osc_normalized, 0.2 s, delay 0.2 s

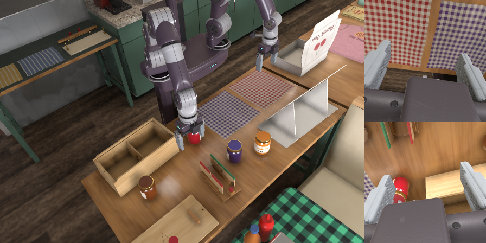R 447 -308 258, 0 0 -100, 0 -100 0, 94. L 331 265 281, 0 0 -100, 0 -100 0, 94. Base. Camera 1043 -697 1092, -60 36 -71, 60 79 -10

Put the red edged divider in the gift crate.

[-0.012, -0.010, 0.002, 0.000, 0.000, 0.000, -1.00, -0.013, -0.010, 0.006, 0.000, 0.000, 0.000, -1.00, -0.002, -0.001, 0.000]
